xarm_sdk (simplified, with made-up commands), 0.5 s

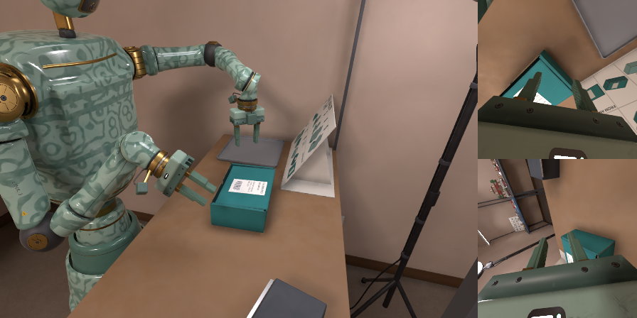R 479 -112 169, 85 4 -53, -53 -3 -85, 40. L 502 229 171, 1 0 -100, 79 61 0, 60. Base. Camera 696 -619 565, -22 85 -47, 97 26 0
right.set_servo_cartesian([479.5, -111.6, 168.8, -122.2, -0.1, -87.5])
right.set_gripper_position(306)
left.set_servo_cartesian([502.1, 228.8, 171.3, 179.8, 0.3, 127.4])
left.set_gripper_position(463)
base.move(0.0, 0.0, 0.0)

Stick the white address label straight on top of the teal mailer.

right.set_servo_cartesian([479.6, -111.8, 168.7, -122.2, -0.1, -87.5])
left.set_servo_cartesian([500.7, 269.6, 180.6, 179.7, -0.1, 127.4])
base.move(0.0, 0.1, 0.0)
